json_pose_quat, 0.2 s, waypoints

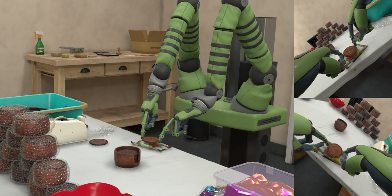R 555 43 42, -10 -2 -99, 97 23 -10, 0, tips 35 91 108, 30 119 144, 5 30 68. L 535 187 19, 21 -4 -98, -96 17 -21, 0, tips 35 -91 108, 30 -121 144, 6 -30 68. Camera 1652 1312 502, -63 -75 -19, -77 64 3
{"right": {"position": [0.555, 0.043, 0.042], "rotation": [0.033, -0.620, -0.783, 0.041], "gripper": 0.000, "thumb": [0.035, 0.091, 0.108], "index": [0.030, 0.119, 0.144], "middle": [0.005, 0.030, 0.068]}, "left": {"position": [0.535, 0.187, 0.019], "rotation": [0.067, -0.639, 0.762, -0.081], "gripper": 0.000, "thumb": [0.035, -0.091, 0.108], "index": [0.030, -0.121, 0.144], "middle": [0.006, -0.030, 0.068]}}

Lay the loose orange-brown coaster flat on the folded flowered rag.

{"right": {"position": [0.554, 0.045, 0.032], "rotation": [0.033, -0.616, -0.786, 0.040], "index": [0.032, 0.120, 0.144]}, "left": {"position": [0.535, 0.184, 0.008], "rotation": [0.068, -0.632, 0.768, -0.081], "index": [0.033, -0.123, 0.142], "middle": [0.006, -0.030, 0.067]}}
